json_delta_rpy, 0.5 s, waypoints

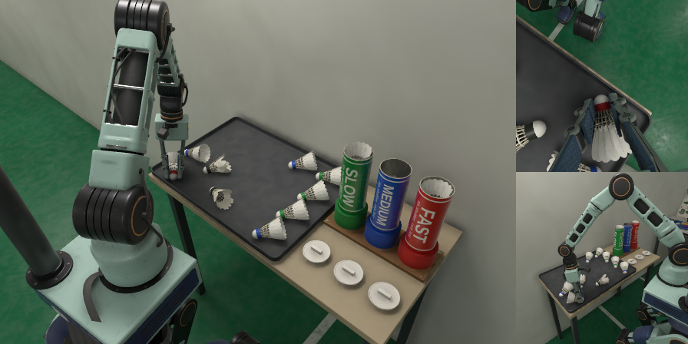R 389 278 38, -24 1 -97, -65 74 17, 25. Camera -214 -517 845, 60 46 -66, 56 -82 -6

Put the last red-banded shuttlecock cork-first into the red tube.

{"arm": {"position": {"x": 1.1, "y": -1.9, "z": 56.4}, "rotation": {"roll": 0.0, "pitch": 0.0, "yaw": -0.3}, "grip": 0.15}}
